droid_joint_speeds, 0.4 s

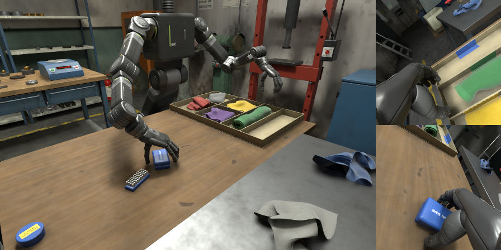R joints 47 43 -23 24 88 -78 -98, 491 -506 820, 2 3 -100, 54 84 4, 83, tips 15 -2 125, 21 95 125, 4 96 125, -12 96 122, -28 97 106. L joints 29 31 -21 100 32 -74 21, 540 226 936, 6 -11 -99, -99 11 -7, 60, tips 15 -9 125, 21 -84 126, 4 -85 125, -12 -85 122, -27 -87 109. Torso joints 370. Base. Camera 1049 -922 1272, -64 64 -42, 71 70 -2

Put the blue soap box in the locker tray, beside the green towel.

[0.01, 0.00, 0.00, -0.01, 0.00, 0.00, 0.00, 0.21, 0.000, 0.020, 0.001, 0.000, -0.012, 0.001, 0.000, -0.007, 0.000, 0.000, -0.010, 0.000, 0.000, -0.007, 0.004, 0.00, 0.00, 0.00, 0.00, 0.00, 0.00, 0.00, 0.37, 0.000, 0.000, 0.000, 0.000, 0.000, 0.000, 0.000, 0.000, 0.000, 0.000, 0.000, 0.000, 0.000, 0.000, 0.000, 0.000, 0.000, 0.000, 0.000]
